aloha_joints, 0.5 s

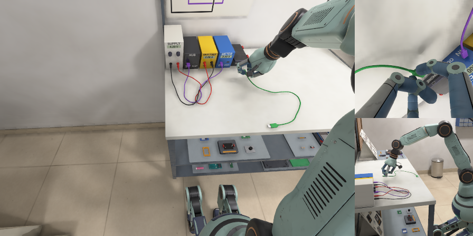R joints 20 11 93 23 45 -44, 557 -132 35, 39 9 -92, 90 19 40, 21, tips 0 27 99, 13 5 130, -13 4 130. Torso joints 79. Base. Camera 74 205 451, 55 -4 -84, -7 -100 0
[0.345, 0.197, 1.627, 0.408, 0.786, -0.774, 0.15, 0.000, 0.027, 0.099, 0.013, 0.005, 0.130, -0.013, 0.004, 0.130, 0.079, 0.000, 0.000, 0.000]

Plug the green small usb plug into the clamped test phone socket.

[0.293, 0.297, 1.479, 0.281, 0.759, -0.464, 0.04, 0.000, 0.027, 0.099, 0.005, 0.004, 0.125, -0.005, 0.004, 0.125, 0.079, 0.000, 0.000, 0.000]
